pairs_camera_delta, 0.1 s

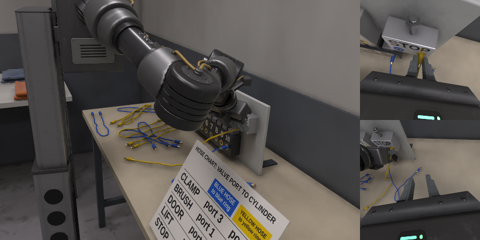R 184 20 1044, 43 55 71, 70 29 -65, 30. L 224 25 1274, 56 63 54, 42 34 -84, 13. Base. Camera 687, 3 -93 -37

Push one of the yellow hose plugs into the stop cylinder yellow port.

R: position x=+0 y=+0 z=+0 | L: position x=+0 y=+0 z=+0 rotation rx=-0.1 ry=+0.0 rz=+0.0 grip=+14 | base forward=+0 left=+0 turn_left=+0.0
